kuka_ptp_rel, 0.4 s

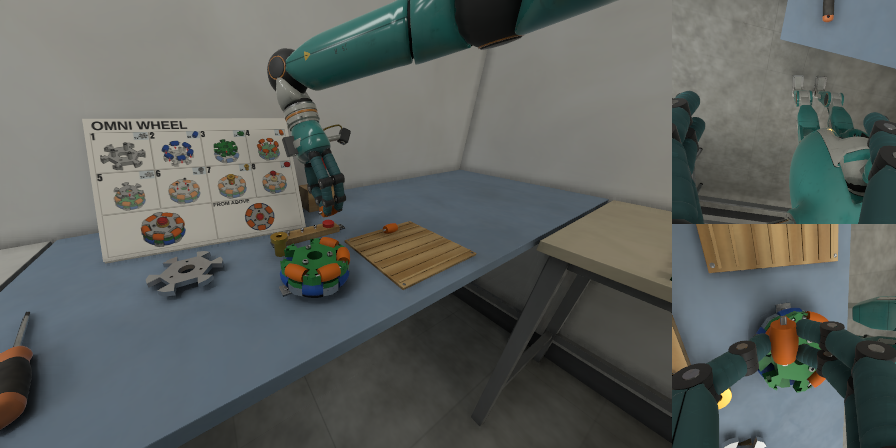R joints 86 53 -82 63 -75 101 39, 488 -301 120, -40 -3 -92, -90 22 38, 17, tips 0 -18 145, 12 17 146, -12 16 147. L joints 128 79 -78 102 -54 109 -33, 361 239 453, 0 0 -100, 0 -100 0, 126, tips 0 75 145, 12 -74 147, -12 -74 147. Torso joints 483. Base. Head -40 26. Camera 179 -59 270, 69 -58 -43, -64 -77 0

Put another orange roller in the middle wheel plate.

R: PTP_REL {A1 -0.68, A2 -14.39, A3 -1.63, A4 -18.31, A5 -0.38, A6 2.51, A7 -5.31}
R: GRIP(2.7)
L: PTP_REL {A1 0.05, A2 -0.09, A3 0.00, A4 0.03, A5 0.04, A6 -0.01, A7 0.13}
